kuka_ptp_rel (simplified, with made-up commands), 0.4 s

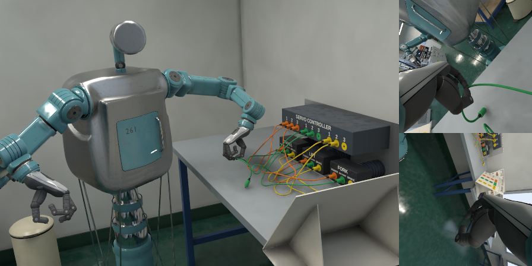R joints -16 50 47 118 79 -82 -72, 372 -498 187, 38 -34 -86, 50 86 -12, 12, tips 17 28 107, 18 66 108, 6 44 74. L joints 46 76 -55 112 113 -70 -100, 348 297 106, 18 -10 -98, 49 87 0, 0, tips 18 -37 106, 20 -51 108, 7 -45 63. Torso joints 318. Base. Camera 1282 -916 653, -65 71 -26, 75 66 -7

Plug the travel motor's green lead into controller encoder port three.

L: PTP_REL {A1 -5.22, A2 2.13, A3 -1.91, A4 -0.40, A5 -0.06, A6 4.87, A7 -5.23}
